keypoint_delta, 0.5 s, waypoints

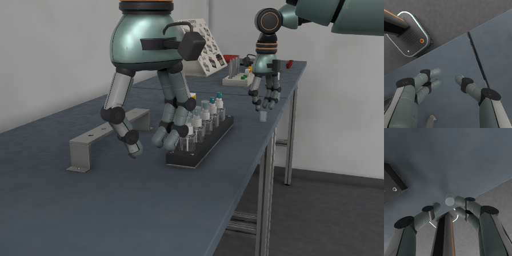R 208 263 1146, 0 100 0, 73 0 68, 26, tips 0 -22 145, 12 21 147, -12 21 147. L -50 151 464, 0 100 0, -74 0 -67, 26, tips 0 22 146, 12 -21 146, -12 -21 147. Base. Camera 1164, 0 28 96, 100 0 0

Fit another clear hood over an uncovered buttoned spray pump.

R500524501503500505497500499t500501500i500500500m500500500 L499500499497500499504500505t500501500i500500500m500499500 B500500500
